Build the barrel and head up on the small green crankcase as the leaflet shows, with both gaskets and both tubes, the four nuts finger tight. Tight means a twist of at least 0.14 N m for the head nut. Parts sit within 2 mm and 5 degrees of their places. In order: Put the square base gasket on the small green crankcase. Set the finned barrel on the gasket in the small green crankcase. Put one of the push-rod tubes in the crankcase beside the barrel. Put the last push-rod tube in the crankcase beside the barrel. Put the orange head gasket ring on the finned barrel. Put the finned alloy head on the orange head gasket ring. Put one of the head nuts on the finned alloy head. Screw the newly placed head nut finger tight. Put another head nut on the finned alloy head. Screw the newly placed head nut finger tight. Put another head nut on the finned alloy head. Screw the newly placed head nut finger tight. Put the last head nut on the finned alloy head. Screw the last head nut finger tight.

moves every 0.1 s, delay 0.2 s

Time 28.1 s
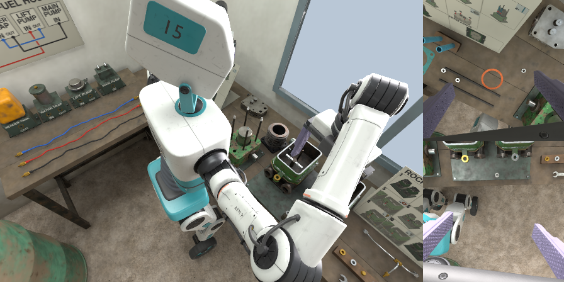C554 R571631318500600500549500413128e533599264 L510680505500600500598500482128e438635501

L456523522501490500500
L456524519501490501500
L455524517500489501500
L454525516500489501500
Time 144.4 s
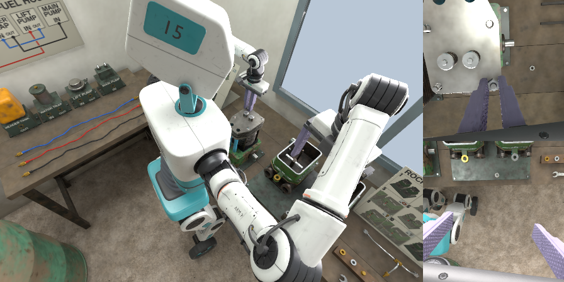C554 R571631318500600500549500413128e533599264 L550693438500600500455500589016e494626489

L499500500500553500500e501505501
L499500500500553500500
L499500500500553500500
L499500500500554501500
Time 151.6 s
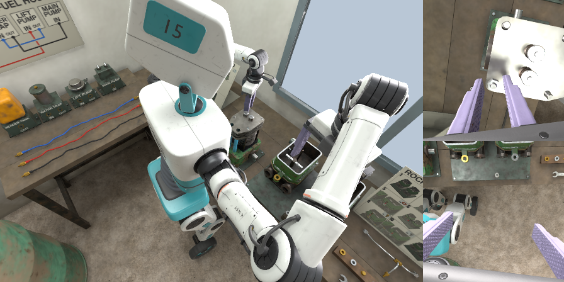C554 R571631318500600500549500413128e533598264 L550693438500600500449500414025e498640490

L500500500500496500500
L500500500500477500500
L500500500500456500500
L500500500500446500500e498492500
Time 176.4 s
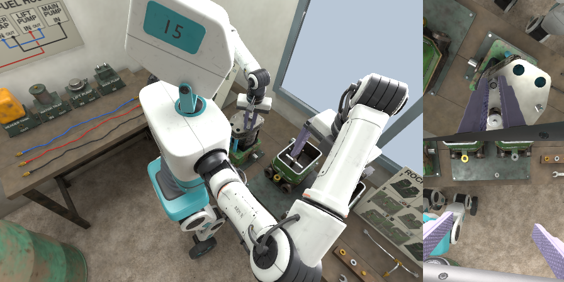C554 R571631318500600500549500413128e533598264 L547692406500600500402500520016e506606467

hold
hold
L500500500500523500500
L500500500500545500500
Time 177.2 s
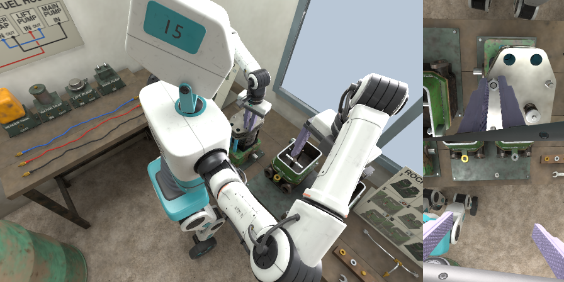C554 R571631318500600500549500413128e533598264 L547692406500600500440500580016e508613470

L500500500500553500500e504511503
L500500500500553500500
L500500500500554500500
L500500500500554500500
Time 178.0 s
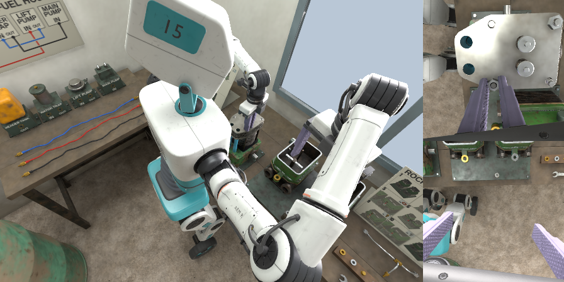C554 R571631318500600500549500413128e533598264 L547692407500600500582500557016e512624473

L500500500500553500500
L500500500500553500500
L500500500500553500500
L500500500500554500500
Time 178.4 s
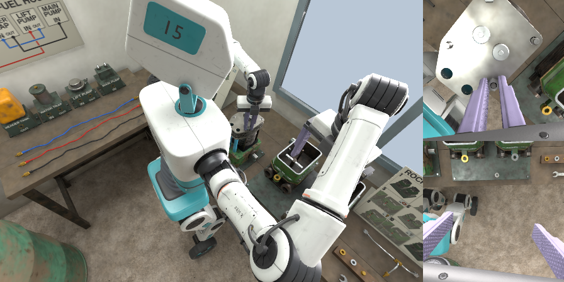C554 R571631318500600500549500413128e533599264 L547692407500600500598500480016e513629474

L500500500500554500500
L500500500500553500500e502507500
L500500500500553500500
L500500500500553500500
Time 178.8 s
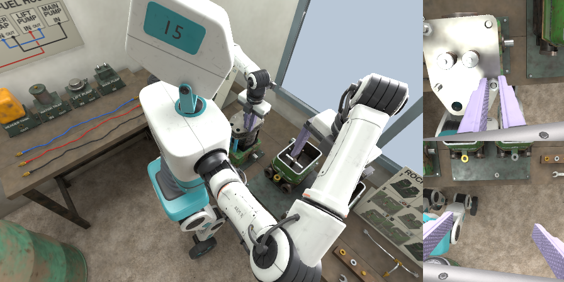C554 R571631318500600500549500413128e533598264 L547692407500600500545500410016e514633474

L500500500500553500500
L500500500500553500500
L500500500500553500500
L500500500500550500515
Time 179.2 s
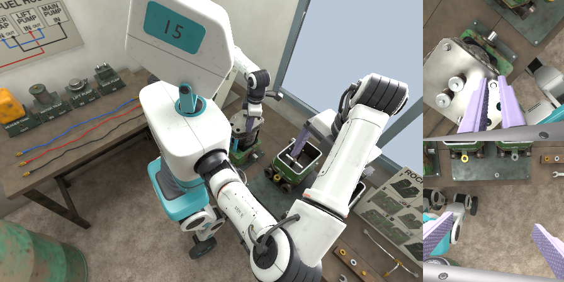C554 R571631318500600500549500413128e533598264 L547692406500600500476500403016e515637474

L500500500500531500509e500500500
L500500500500511500500
hold
hold
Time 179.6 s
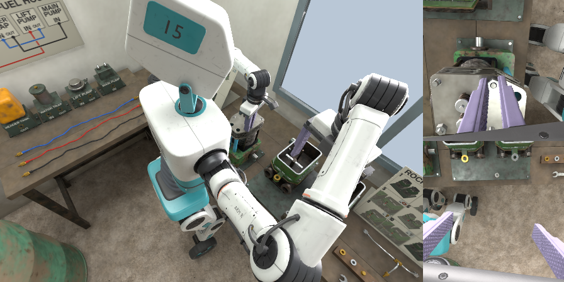C554 R571631318500600500549500413128e533598264 L547692406500600500434500425024e515638474

hold
hold
hold
L500500500500477500500
L500500500500453500500
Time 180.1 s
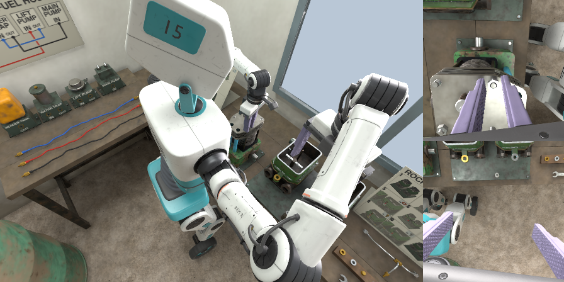C554 R571631318500600500549500413128e533598264 L547692406500600500434500425025e515638474

L500500500500445500500
L500500500500445500500
L499500500500445500500
L499500500500445500500
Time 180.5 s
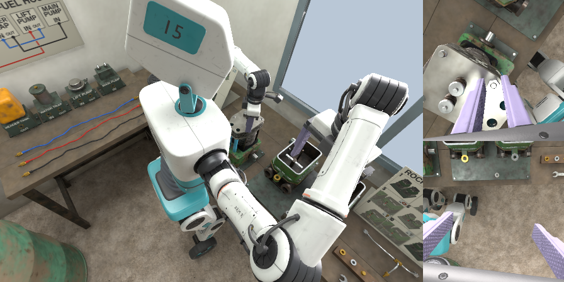C554 R571631318500600500549500413128e533598264 L547692406500600500514500401025e515636474

L500500500500445500500
L501500500500444500500e497488500
L500500500500444500500
L500500499499445500500
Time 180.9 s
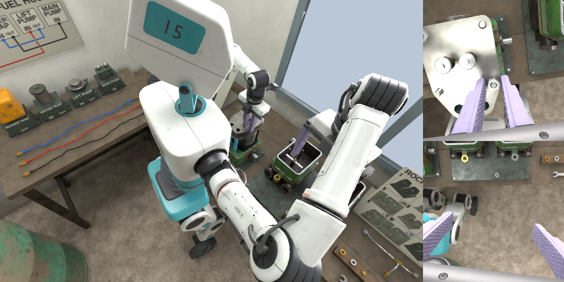C554 R571631318500600500549500413128e533598264 L547692407500600500577500436025e514631474

L500500500499445500500
L500500500500445500500
L500500500500445500500
L500500499500445500500e496486499
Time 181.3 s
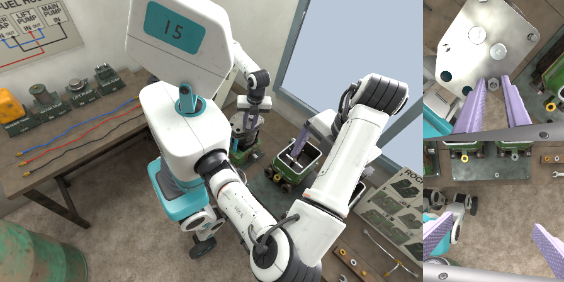C554 R571631318500600500549500413128e533598264 L547693406500600500597500524025e513627474

L500499500500444500500
L500499500500444500500
L500500500500445500500
L500500500500445500500
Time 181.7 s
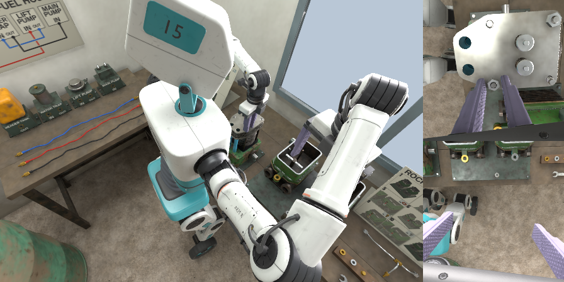C554 R571631318500600500549500413128e533598264 L546692406500600500555500583025e511622473

L500500500500445500500
L500500500500445500500e495484496
L500500500500445500500
L500500500500445500500
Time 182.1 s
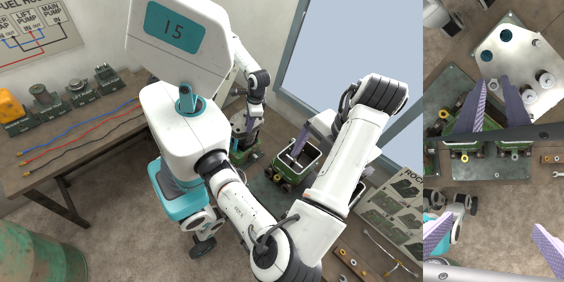C554 R571631318500600500549500413128e533598264 L547692406500600500466500594025e510616471

L500500500500445500500
L500500500500447500475
L500500500500456500500
L500500500500468500500
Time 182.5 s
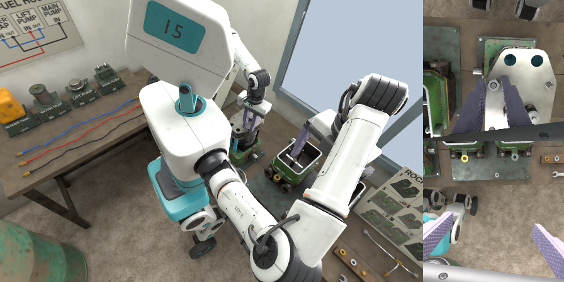C554 R571631318500600500549500413128e533598264 L547692406500600500412500548025e508610469

L500500500500483500500
hold
L500500500500499500500
hold
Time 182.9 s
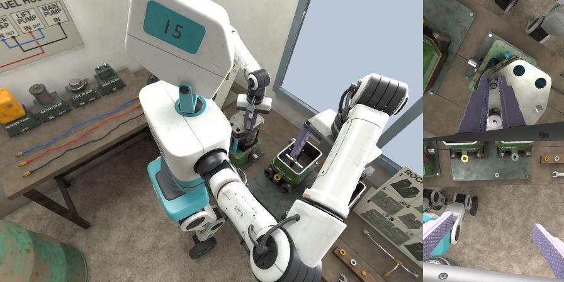C554 R571631318500600500549500413128e533598264 L547692406500600500402500520016e507608468

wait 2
L500500500500523500500
L500500500500545500500
L500500500500552500500
L500500500500553500500e504512505
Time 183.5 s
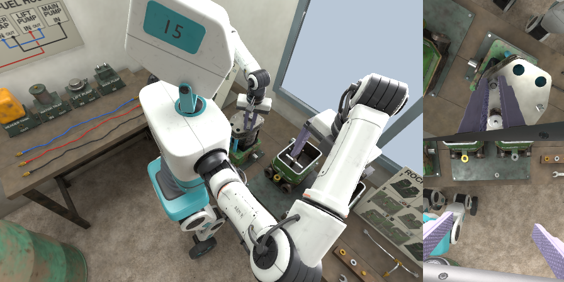C554 R571631318500600500549500413128e533598264 L547692406500600500409500542016e508611469

L500500500500553500500
L500500500500553500500
L500500500500553500500
L500500500500553500500
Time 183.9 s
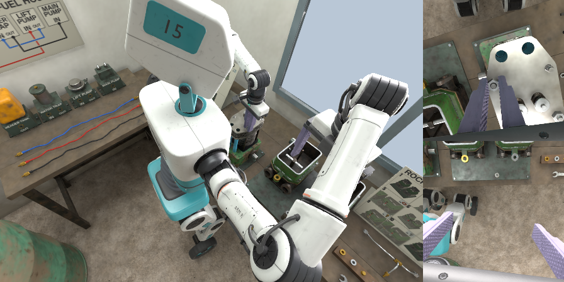C554 R571631318500600500549500413128e533598264 L546693406500600500466500594016e510616471

L500500500500554500500
L500500500500554500500
L500500500500553500500
L500500499500553500500e502509502
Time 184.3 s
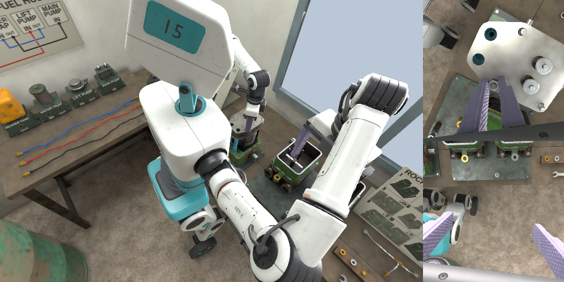C554 R571631318500600500549500413128e533598264 L546693407500600500554500584016e511622473

L500500499500553500500
L500500499500553500500
L500500499500553500500
L500500499500553501500
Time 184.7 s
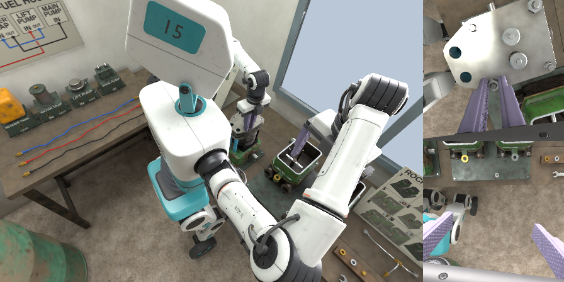C554 R571631318500600500549500413128e533598264 L547693407500600500595500530016e513627474

L500500499500554501500
L500500499500554500500
L500500499500553500500e501506501
L500500499500553500500
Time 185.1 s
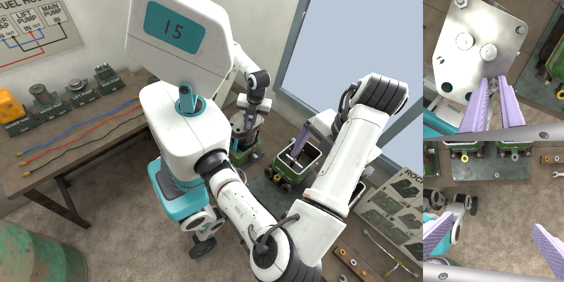C554 R571631318500600500549500413128e533598264 L547693407500600500587500451016e514632474

L500500499500553500500
L499500499500553500500
L499500500500553500500
L499500500500554501500
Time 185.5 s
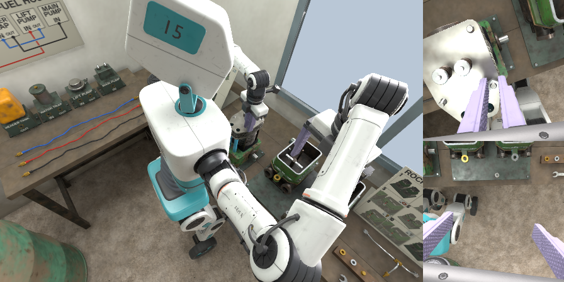C554 R571631318500600500549500413128e533598264 L547693407500600500526500403016e515635474

L499500500500554501500
L500500500500549500515
L500500500500531500509
hold
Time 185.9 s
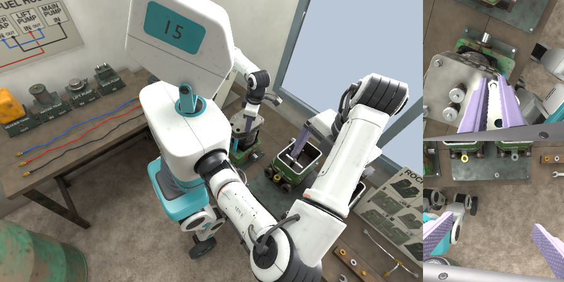C554 R571631318500600500549500413128e533598264 L547693406500600500449500414016e516639474

hold
hold
hold
L500500500500500500500
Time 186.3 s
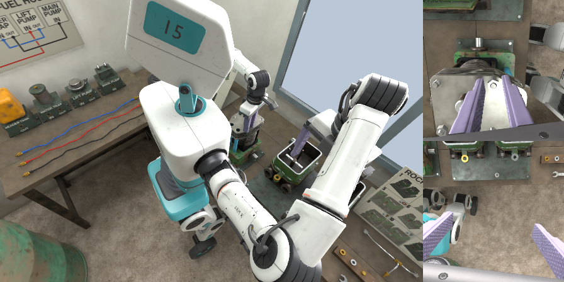C554 R571631318500600500549500413128e533598264 L547693406500600500434500425025e516639473

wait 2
L500500500500477500500e499494500
L500500500500454500500
L500500500500445500500
L500500500500444500500
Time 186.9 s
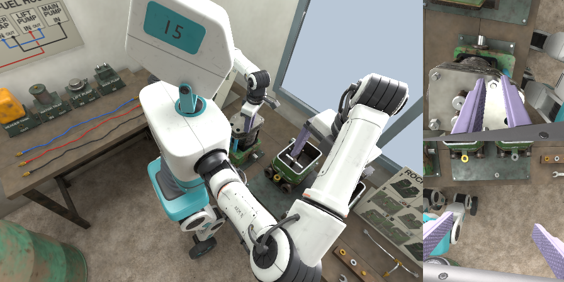C554 R571631318500600500549500413128e533598264 L547693406500600500463500407025e515637474

L500500500500445500500
L499500500500445500500
L500499500500445500500e497489501
L500500500500445500500
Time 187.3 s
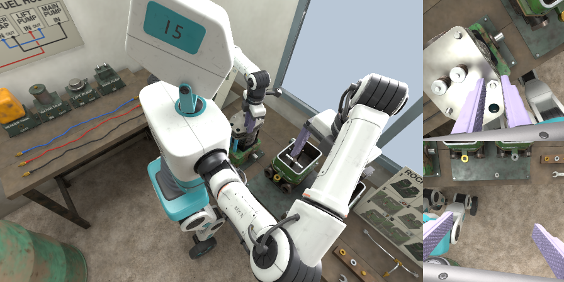C554 R571631318500600500549500413128e533598264 L546693406500600500544500410025e515634474

L500500500500444500500
L500500500499444500500
L500500500499445500500
L500500500500445500500e496487500
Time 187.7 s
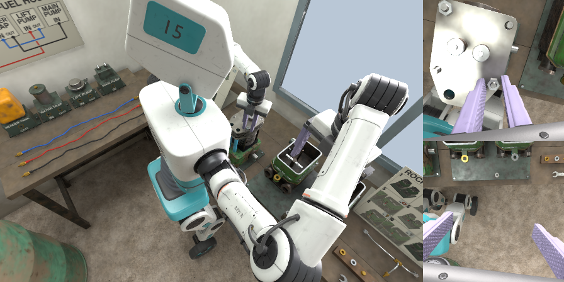C554 R571631318500600500549500413128e533598264 L547693406500600500596500473025e514630474

L500500500500445500500
L500499500500445500500
L500500500500445500500
L500500500500445500500
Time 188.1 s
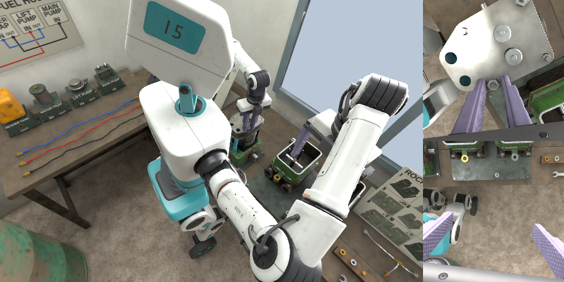C554 R571631318500600500549500413128e533598264 L546693406500600500585500553025e512625473

L500500500500444500500
L500500500500444500500e495485497
L500500500500445500500
L500499500500445500500
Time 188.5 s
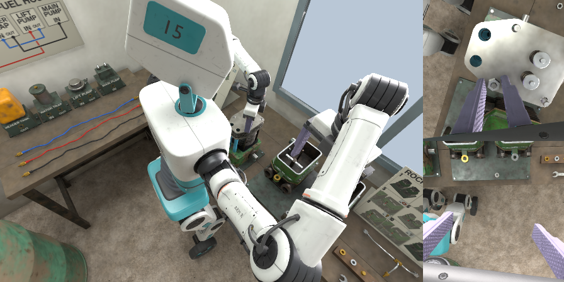C554 R571631318500600500549500413128e533598264 L547693407500600500507500600025e511620472

L500500500500445500500
L500500500500445500500
L500500500500445500500
L500500499500447500475
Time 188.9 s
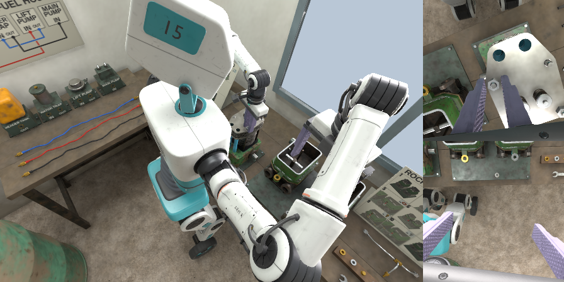C554 R571631318500600500549500413128e533598264 L547693407500600500438500579025e509614471

L500500500500456500500
L500500500500468500500
L500500500500483500500
hold
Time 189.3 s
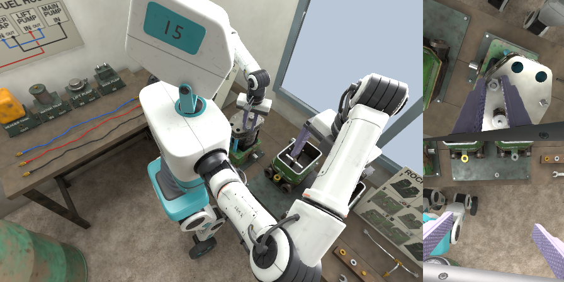C554 R571631318500600500549500413128e533598264 L547693406500600500403500524025e507609468

hold
L500500501500500500500
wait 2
L500500500500522500500e502503501
L500500500500545500500
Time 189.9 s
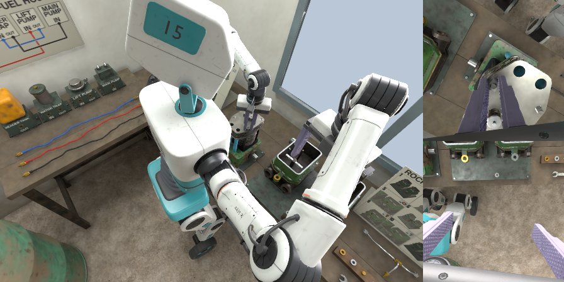C554 R571631318500600500549500413128e533599264 L547693406500600500402500520016e507609468

L500500500500553500500
L500500500500553500500
L500500500500553500500
L501500500500553500500
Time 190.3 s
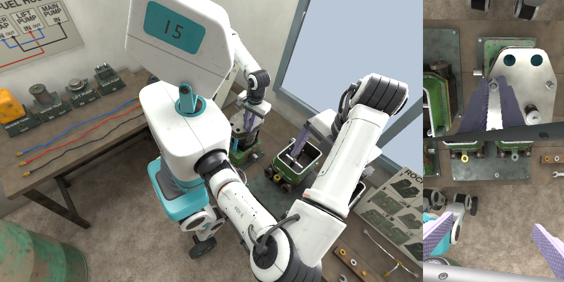C554 R571631318500600500549500413128e533598264 L546693406500600500440500580016e509614471

L501500500500553500500
L501500500500553500500
L501500500500553500500
L501500500499553500500e502509503
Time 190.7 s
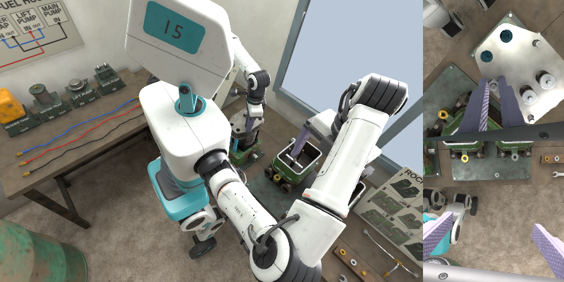C554 R571631318500600500549500413128e533598264 L546693407500600500526500597016e511621472

L501500499499553500500
L501500499500553500500
L500500499500554500500
L500500499499554500500
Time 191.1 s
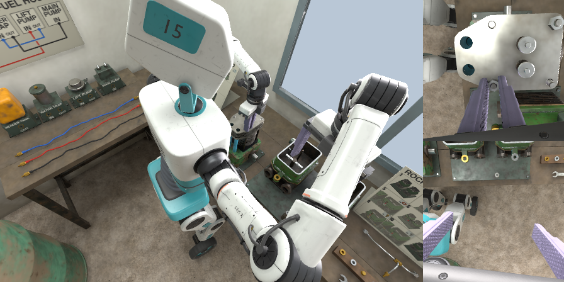C554 R571631318500600500549500413128e533598264 L546693407500600501582500557016e512625473

L500500499499553500500
L500500499499553500500
L500500499500553500500
L500500499500553500500
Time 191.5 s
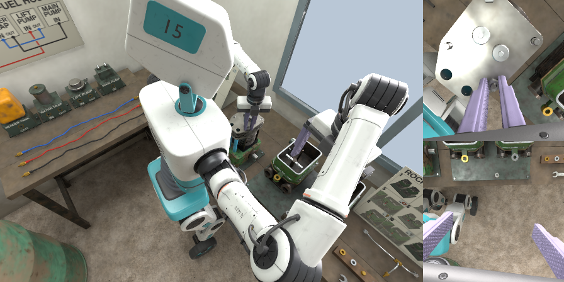C554 R571631318500600500549500413128e533598264 L547693407500600500598500480016e514630474

L500500499499554500500e501506500
L499500499499554500500
L499500499500553500500
L499500499500553500500
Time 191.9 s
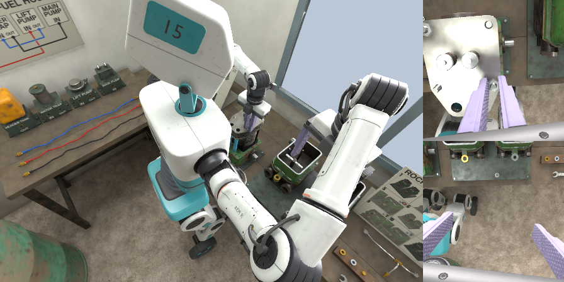C554 R571631318500600500549500413128e533598264 L547693407500600500553500415016e514634474

L499500499500553500500
L499500500500553500500
L499500500500554500500
L499500500500550500515
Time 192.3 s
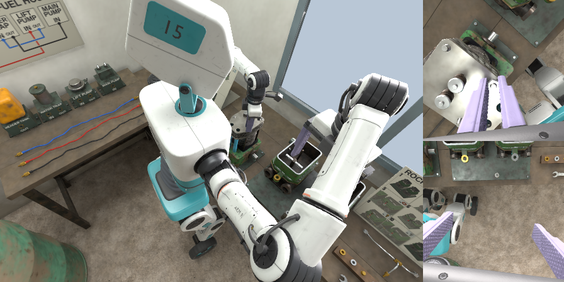C554 R571631318500600500549500413128e533598264 L547693406500600500476500403016e515638474

L499500500500531500509
hold
hold
L500500500500500500500
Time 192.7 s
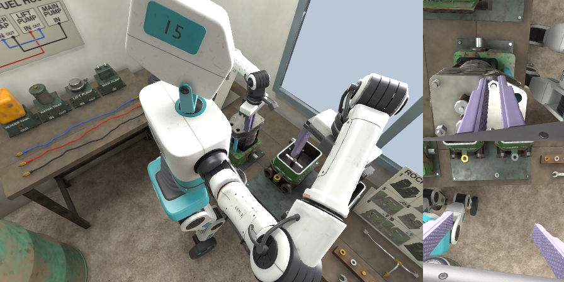C554 R571631318500600500549500413128e533598264 L546693406500600500434500425025e516640474

hold
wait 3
L500500500500477500500
L500500500500453500500e498491501
L500500500500445500500
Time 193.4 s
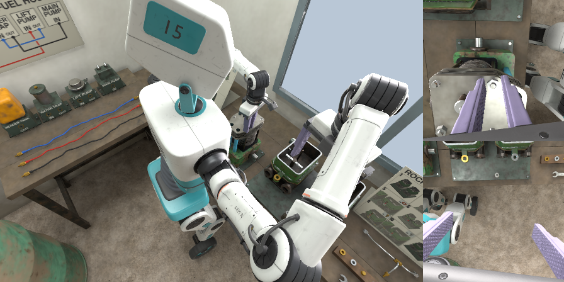C554 R571631318500600500549500413128e533598264 L547693406500600500453500412025e515639474

L500500501500445501500
L500500500500445501500
L500500500500444500500
L500500500500445500500
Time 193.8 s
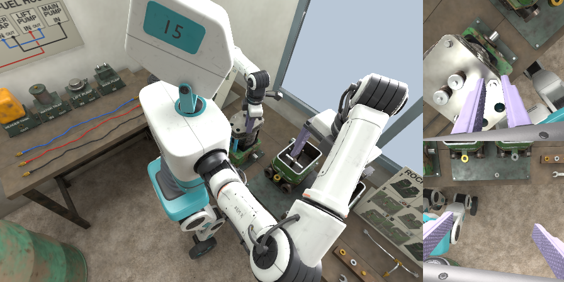C554 R571631318500600500549500413128e533598264 L547693406500600500534500406025e515635474

L500500500500445500500e497488500
L500500500500445500500
L500499500500445500500
L500500500500444500500
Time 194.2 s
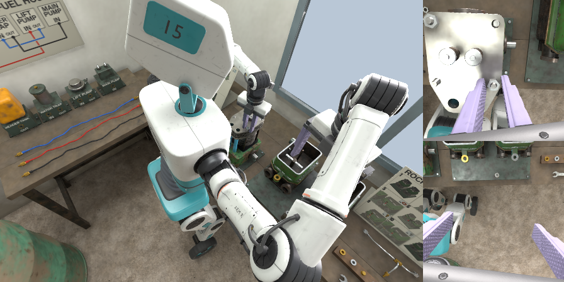C554 R571631318500600500549500413128e533598264 L547693406500600500588500453025e514631474

L500500500500444500500
L500500500500445500500
L500500500500445499500
L500500500500445500500
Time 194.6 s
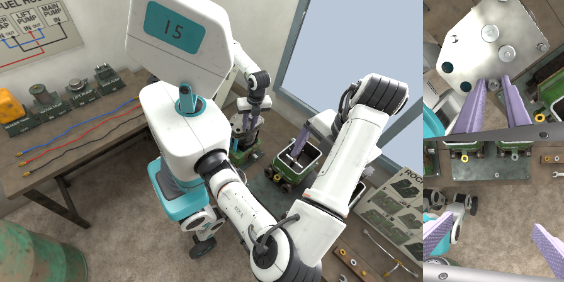C554 R571631318500600500549500413128e533598264 L547693406500600500594500534025e513627473

L500500500500445500500e496486498
L500500500500445500500
L500499500500445500500
L500500500500444500500
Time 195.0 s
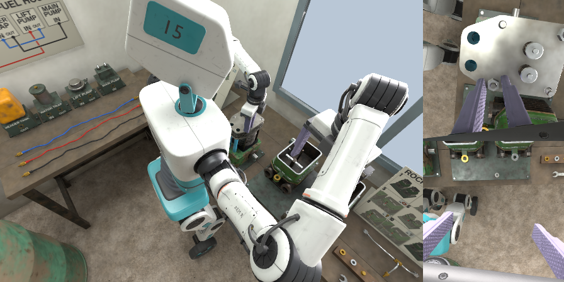C554 R571631318500600500549500413128e533598264 L546693407500600500528500596025e511622473

L500500499500444500500
L500500500500445500500
L500500500500445500500e495483494
L500500500500445500500
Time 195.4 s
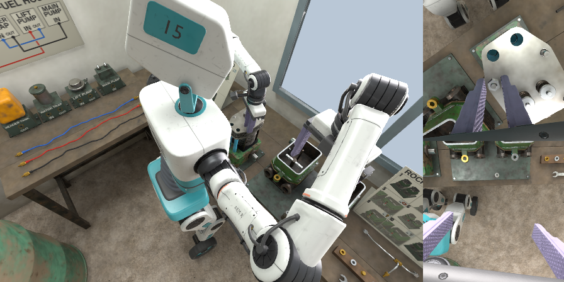C554 R571631318500600500549500413128e533598264 L547693406500600500447500585025e510617471

L500499500500447500475
L500500500500456500500
L500500500500468500500
L500500500500483500500
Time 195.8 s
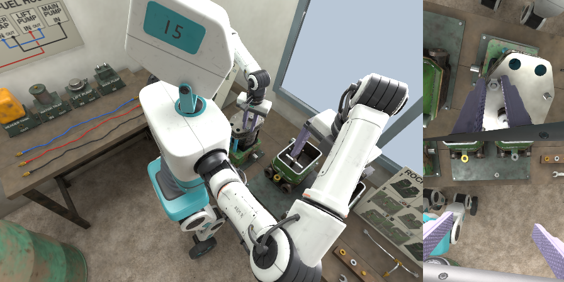C554 R571631318500600500549500413128e533598264 L547693406500600500406500534025e507610469

hold
hold
hold
hold
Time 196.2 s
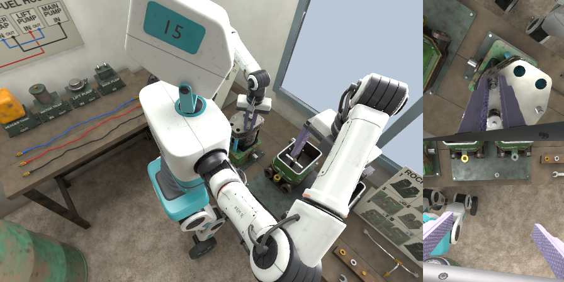C554 R571631318500600500549500413128e533598264 L547693406500600500402500520016e507609468

L500500500500522500500
L500500500500544500500
L500500500500551500500
L500500500500551500500
L500500500500552500500
